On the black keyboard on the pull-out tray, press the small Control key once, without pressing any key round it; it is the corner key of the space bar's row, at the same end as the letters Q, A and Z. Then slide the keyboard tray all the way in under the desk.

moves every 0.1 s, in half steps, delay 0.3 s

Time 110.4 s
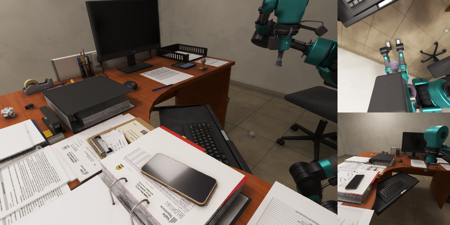C530 R588551408500600500504500600040e601537469

hold
R500506500
R497520500e494522500
R497536500e492538500
R499548501e490548502
R500554500e489552503
R500552500500500497500e487552502
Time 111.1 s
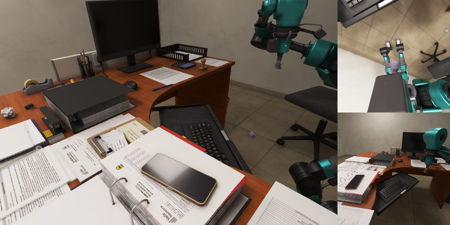C530 R588556408501600500504500600040e600541469

R500542500e489544503
R500536500500500500500e490538502
R500536500e490538502
R500534500e490536499
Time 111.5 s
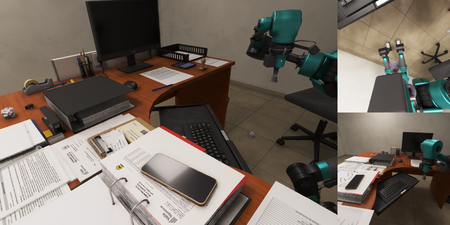C530 R587567408502600500504500600040e598552469

R503522500e491528497
R504506498500500503500e496512499
hold
R500500500500500500500
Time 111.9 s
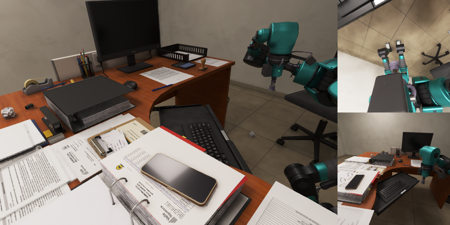C530 R588573408501600500504500600040e596558469

hold
hold
R485510486e498494493
R468520470e495486482
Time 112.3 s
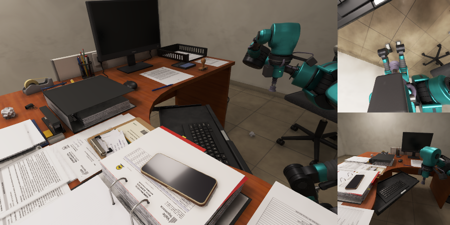C530 R588573408500600500504500600040e595560469

R446528450e490478466
R431534436e480488446
R428538431e472504436
R429540432
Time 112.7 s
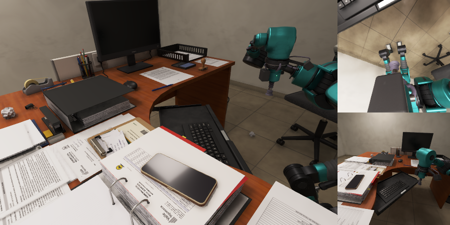C530 R583576403501600500504500600040e595558467

R431546430
R429554432
R431556436
R435558440
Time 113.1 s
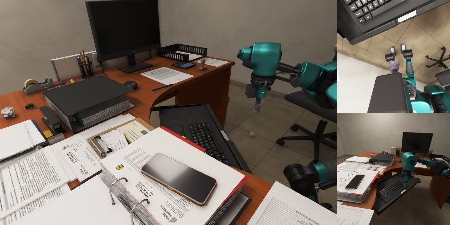C530 R567584388501600500504500600040e589558454

R441564446
R447570451
R460574463
R474570476
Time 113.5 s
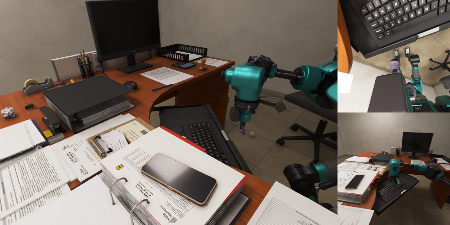C530 R552597375501600500504500600040e585563437

R487556488
R498538496
R500518500
hold
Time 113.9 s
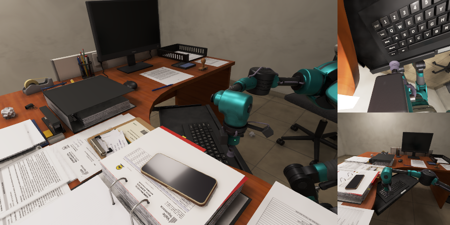C530 R545613368501600500504500600040e584573425

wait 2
R501502499
R503506497
R503508497
R500510497
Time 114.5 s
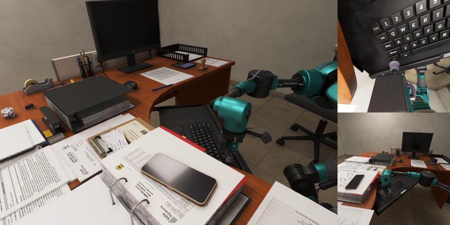C530 R545616368500600500504500600040e584574425

R500510497
R500510500
R500510500
R500512500
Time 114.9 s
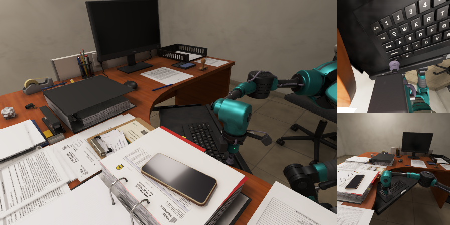C530 R545617367500600500504500600040e584575425

R500512500
R500510503
R500512503
R500500500
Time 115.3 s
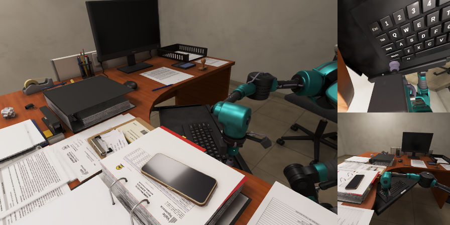C530 R545620367500600500504500600040e583576425

hold
R499498501
hold
hold
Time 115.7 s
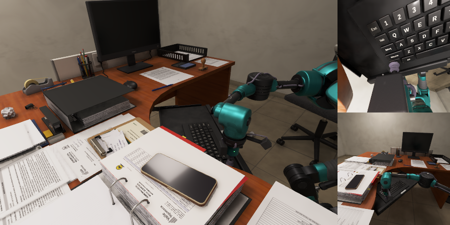C530 R545620367500600500504500600040e583577425

hold
R497476500
R499456499
R499466499
hold
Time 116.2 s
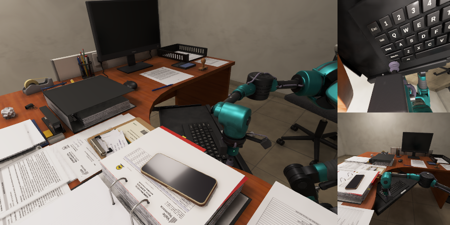C530 R545620367500600500504500600040e583576425

hold
R501500499
R501498501
R509492514500500508500
R520484529502500518500
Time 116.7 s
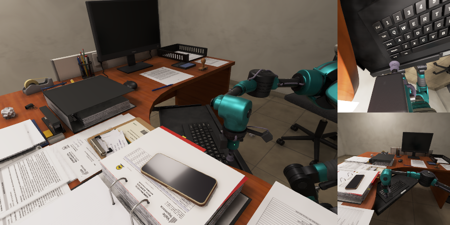C530 R545614367500600500504500600040e584573425

R534482545504500528500
R545484558503500535500
R549490565504500537500
R546498568504500537500
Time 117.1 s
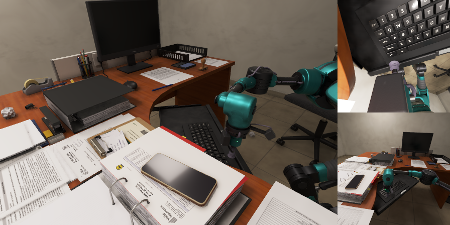C530 R547612370493600500504500600040e584571431

R542508569504500537500
R538516574504500534500
R534522572506502535500
R530528571504502537500
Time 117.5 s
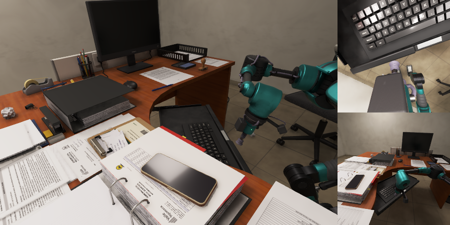C530 R558610386462593503504498600040e588564455

R518538563504500537500
R501548555506500535500
R483544539506500535500
R471536525503500535500
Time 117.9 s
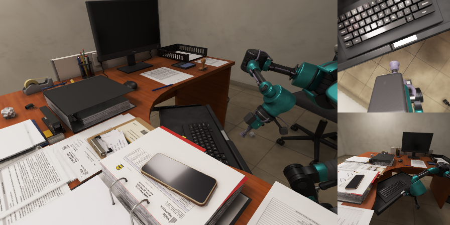C530 R565615400441580506505497600040e592564465

R465524511503500532500
R465514500502500527500
R466506496502500515500
R467502497
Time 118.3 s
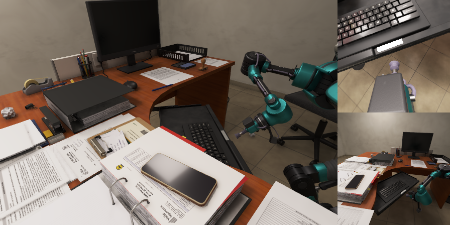C530 R561625409420559508506495600040e593570469

R460500493e497494492
R446500491497498500500e497494492
R429504489494498500500
R418504492494498500500
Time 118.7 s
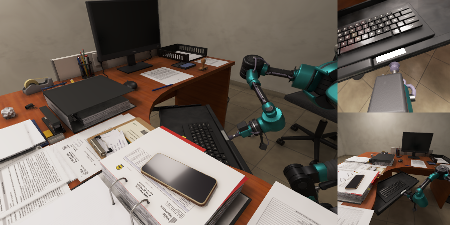C530 R554626409414551509507494600040e592571467

R409500489494496500500
R406498489494496500500
R405494491494496500500
R405494491494496500500
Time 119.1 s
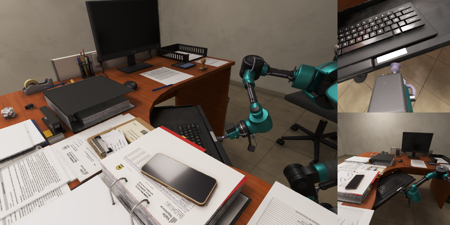C530 R541626407414551506505497600040e591572466

R406496492494498500500
R409498492493498499500
R415500492493496499500
R422500490494496500500
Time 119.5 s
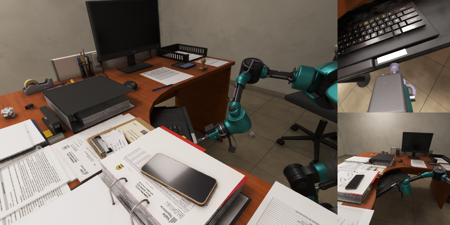C530 R521626405414551501502501600040e589574462

R435500491496498502500
R447500495
R460500496
R470500497
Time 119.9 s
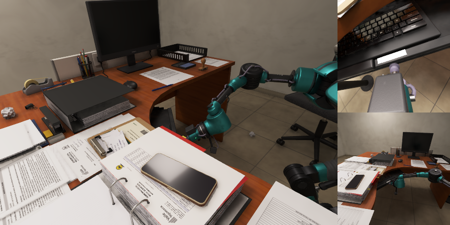C530 R502626403414551497500506600040e586578453

R480500498
R487500499
R493500499
hold
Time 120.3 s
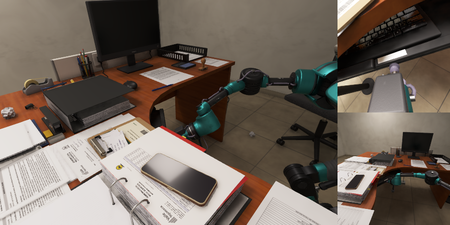C530 R493626402414550496500507600040e584581446

hold
R517494502
R543488504
R567484507
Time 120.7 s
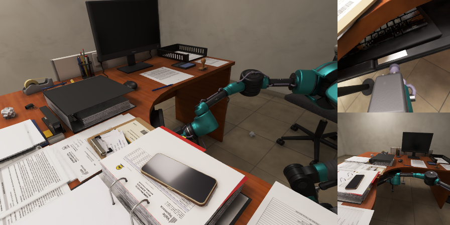C530 R492626402414550496500507600040e584581445

R577480508e516462556
R568484509
R551490507
R527494503
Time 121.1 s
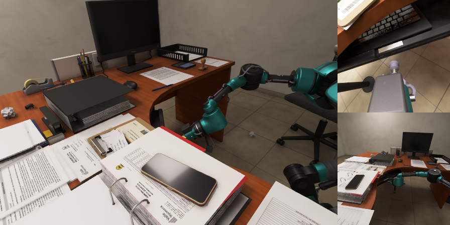C530 R505622403413550496499507600040e586575455

hold
hold
R501500501
hold
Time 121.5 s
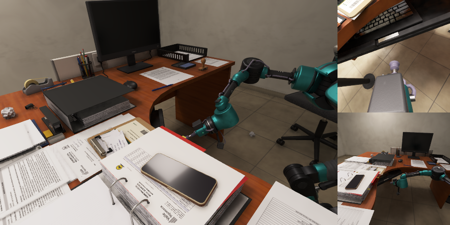C530 R511621404414550496500507600040e588572459

hold
hold
hold
hold
hold
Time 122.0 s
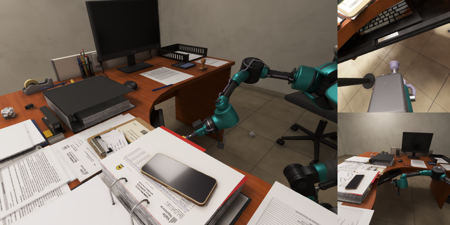C530 R511621404414550496500507600040e588572460

hold
hold
hold
hold
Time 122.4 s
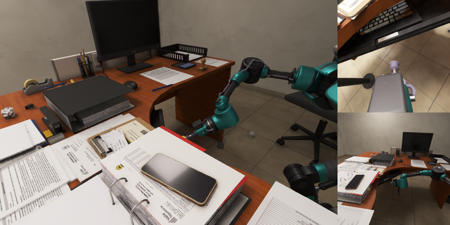C530 R511621404414550496500507600040e588572460

hold
hold
hold
hold
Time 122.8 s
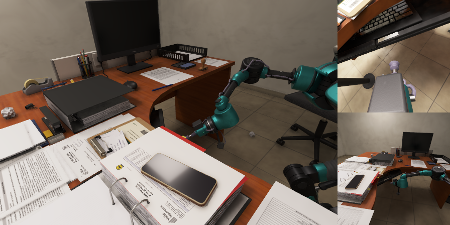C530 R511621404414550496500507600040e588572460

done
